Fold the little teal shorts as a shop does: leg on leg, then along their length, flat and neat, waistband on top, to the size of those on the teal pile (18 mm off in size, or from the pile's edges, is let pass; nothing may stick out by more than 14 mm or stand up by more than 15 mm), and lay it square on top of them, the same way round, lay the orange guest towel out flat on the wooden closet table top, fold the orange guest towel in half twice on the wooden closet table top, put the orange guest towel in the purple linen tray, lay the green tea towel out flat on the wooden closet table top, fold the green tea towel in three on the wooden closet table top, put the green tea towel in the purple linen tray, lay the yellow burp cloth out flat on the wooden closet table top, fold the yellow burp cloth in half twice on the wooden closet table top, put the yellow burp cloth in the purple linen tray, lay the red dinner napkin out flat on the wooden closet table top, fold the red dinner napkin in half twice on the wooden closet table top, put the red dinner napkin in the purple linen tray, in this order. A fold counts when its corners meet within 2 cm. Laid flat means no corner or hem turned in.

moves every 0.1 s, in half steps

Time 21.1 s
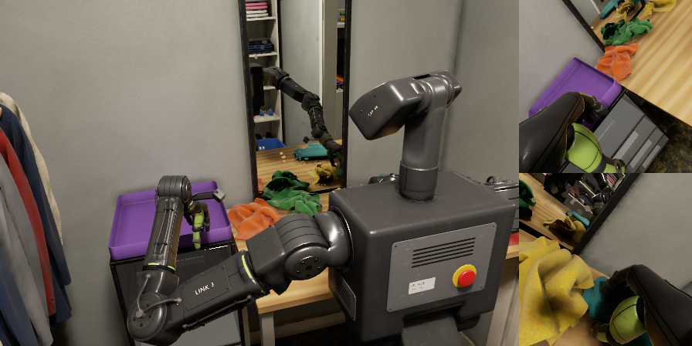C523 R606689605501591542504458591042t516521624i521577625m504580625r488577622l472579610e638635497 L452648483500600500489500401074t515498625i521409625m504409625r488408622l473406607e442640397

R503508500t502523495i500487498m500491499r500496500l500496500
R502504499500500500500t502527491i500483497m500489498r500494500l500494500
R502502499497500500500t502523491i500484496m500488498r500492500l500492500
R500502500i500487497m500490498r500492500l500492500
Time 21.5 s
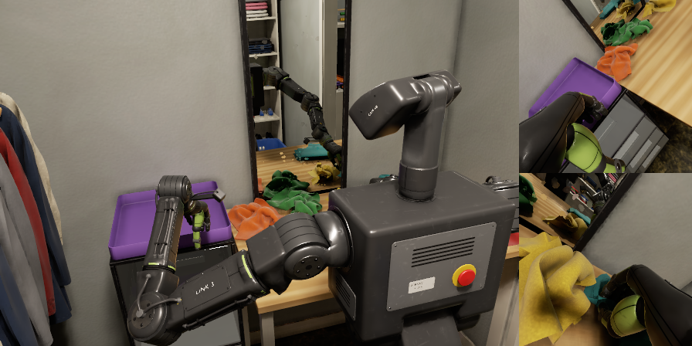C523 R606691606501591540503460591003t517546617i521562623m504566623r488569622l472571610e637635497 L452648483500600500489500401074t515498625i521409625m504409625r488408622l473406607e442640397

Rt501510496i499489497m500492499r500493500l500493500
R503502498498500501500t501511496i499487497m500494500r500494500l500494500
R503502498t501513495i499486496m500494499r500495500l500495500
R504502499497500500500t501515494i500485496m500493499r500496500l501496499
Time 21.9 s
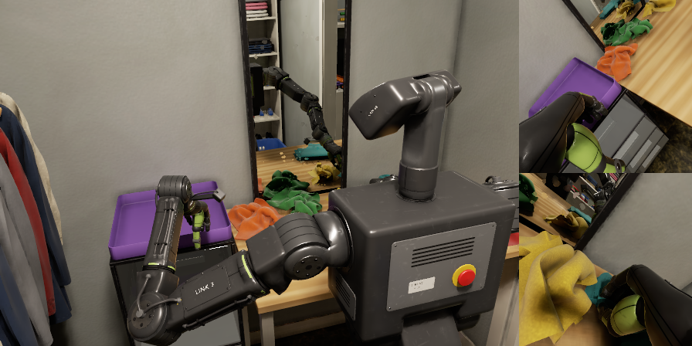C523 R606692606501592540503460592001t517546619i520562624m504562624r488562622l472564610e636635498 L452648483500600500489500401074t515498625i521409625m504409625r488408622l473406607e442640397

R502502499t502516492i500484494m500492498r500496500l501496499
Rt502517492i499483494r500496500l500496500
R502502499498500501500t501518491i499482493m501491497l500496500
Rr500497500
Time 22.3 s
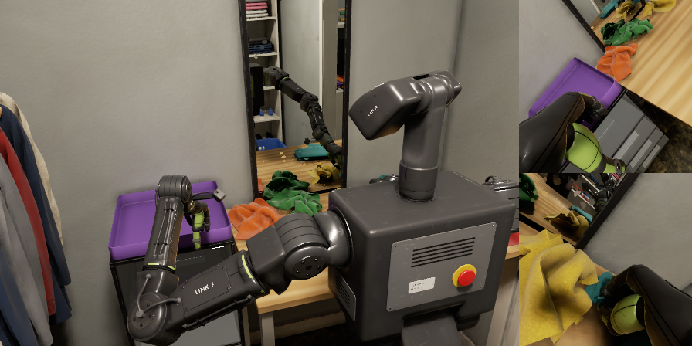C523 R606692606501592538504462592000t517546619i521562625m504561624r488558622l472560609e635635498 L452648483500600500489500401074t515498625i521409625m504409625r488408622l473406607e442640397

hold
Rt501519491i499481493
Rl500499500
Rt501519490m500491496l500498500
Rt501520490i498480493r500498499
Rm500490496
Ri499479492
Rr500498500l500498500
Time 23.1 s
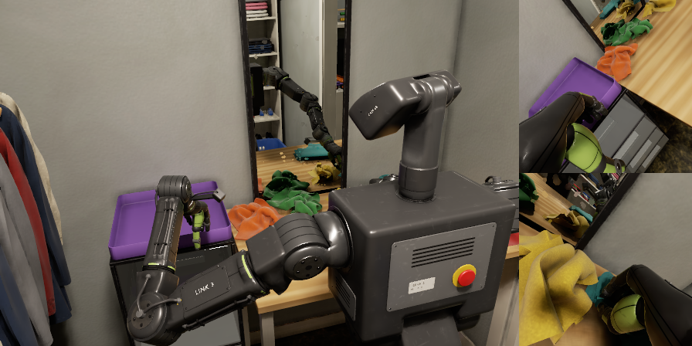C523 R606692606501592538503462592000t517546620i521562626m504560625r488556621l472558609e635635498 L452648483500600500489500401074t515498625i521409625m504409625r488408622l473406607e442640397

Rt502521489m501490496
hold
Ri497479492
R502496496
R504488495
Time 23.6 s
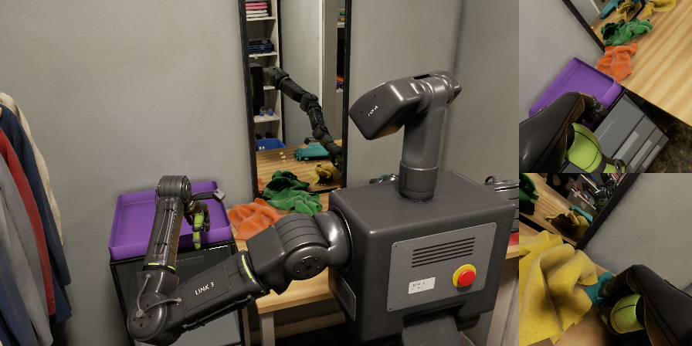C523 R606692606501592538503462592000t518546620i521562626m504559625r487555622l472556609e635634498 L452648483500600500489500401074t515498625i521409625m504409625r488408622l473406607e442640397

R504476492i499478491m500490496r500499500
R507462490t502522488l500499500
R508454487r500498500
R508452487m501490495e530474500
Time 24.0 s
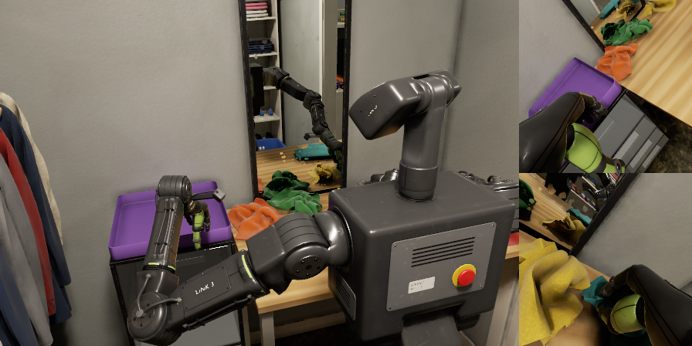C523 R607685604501592538503462592000t518546621i523561626m503559625r487554622l472555609e642632497 L452648483500600500489500401074t515498625i521409625m504409625r488408622l473406607e442640397

R506452488e527472503
R506452488t501523488
R506458488
R506464491
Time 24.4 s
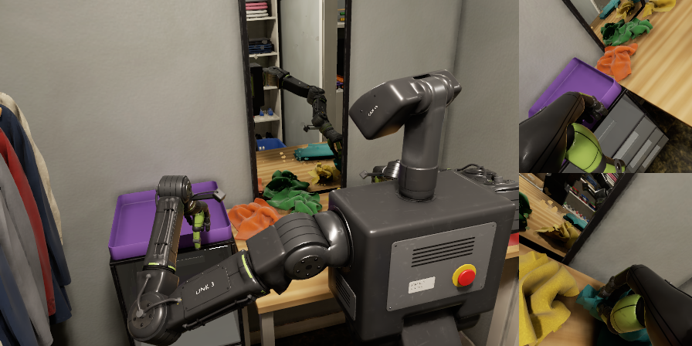C523 R608676602501592538504462592000t518546621i523561626m504559625r487553622l472555609e648627497 L452648483500600500489500401074t515498625i521409625m504409625r488408622l473406607e442640397

R505476494i497478491m501489495l500499500
R504486495
hold
hold
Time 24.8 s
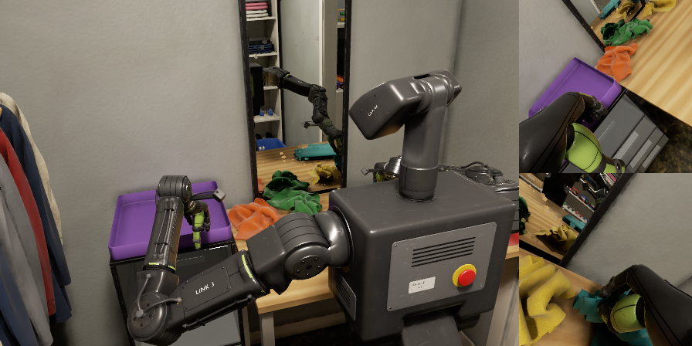C523 R608673601501592538503462592000t518546621i522562626m505559625r487553622l472554609e650626496 L452648483500600500489500401074t515498625i521409625m504409625r488408622l473406607e442640397

hold
R506476498503498500500 Lt500498500i500502500m500502500r500502500l500502501
R514452495506494501500 Lt500495500i500503500
R520426493511488502500 Lt500498500i500502500
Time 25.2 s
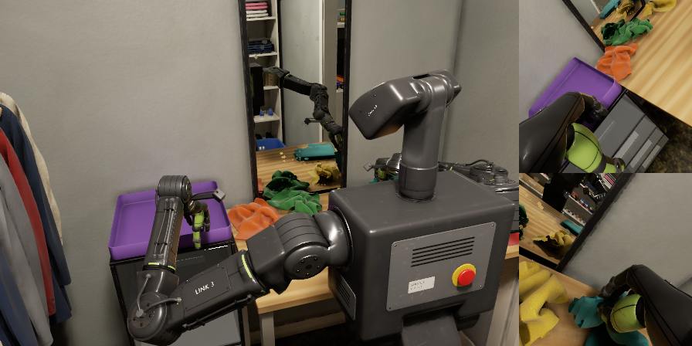C523 R610667601499591541501459591000t518546621i522562626m505559625r487553622l472554609e652624496 L452648483500600500489500401069t515495625i521411625m504410625r488410621l473408608e442640397

R519412489514484502500i498477491 Lt500493500i500504500m500503500
R517404485516482501500 Lt500501500i500499500m500501500
R514406482516482501500e546464479 Li500499500m500499500
R510406480515482504500e543464478 Lm500499500
